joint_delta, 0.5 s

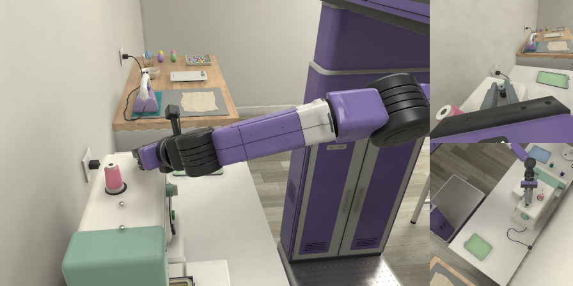R joints 75 103 144 38 146 -46 -89, 165 -835 1117, -76 -50 -42, -55 84 0, 20. Torso joints 425. Camera 866 -735 1537, -86 10 -50, 11 99 0

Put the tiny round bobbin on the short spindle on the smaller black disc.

R498498498505499504506480
